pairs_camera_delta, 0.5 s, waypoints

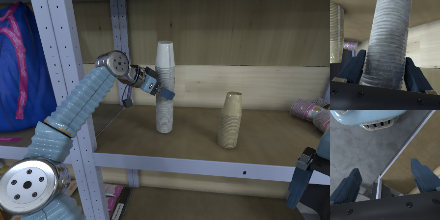R 237 152 223, 0 93 36, -62 -28 73, 94. L -2 -70 625, 64 24 73, -58 -46 67, 71. Camera 368, 0 -93 -36

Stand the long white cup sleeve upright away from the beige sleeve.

R: position x=+0 y=+0 z=+0 rotation rx=+0.1 ry=+0.0 rz=+0.0 | L: position x=+1 y=+7 z=+0 rotation rx=-3.9 ry=-4.5 rz=-13.2 grip=-5
